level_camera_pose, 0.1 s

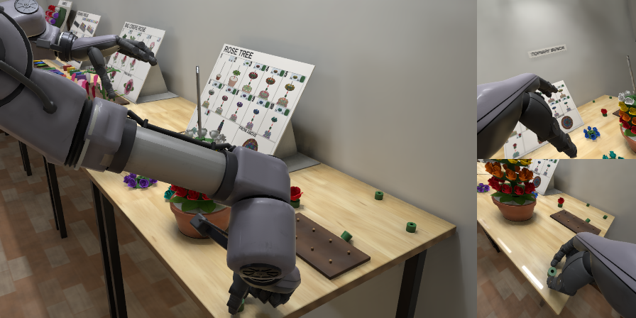R 4 451 521, -35 93 13, 56 9 82, 9, tips 15 29 124, 22 64 125, 5 43 74, -11 40 66, -27 37 60. L -238 211 966, 65 75 -16, -74 56 -36, 96, tips 15 12 123, 26 -105 124, 5 -106 125, -16 -106 122, -40 -102 103. Base. Camera 468, 0 39 92, 100 0 0
R501613380465593513556509582009t500500500i500500500m500500500r500500500l500500500 L441553491565575484426556464096t500500500i500500500m500500500r500500500l500500500 B500500500

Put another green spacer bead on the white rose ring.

R501613380465593513556509582005t500503500i500496500
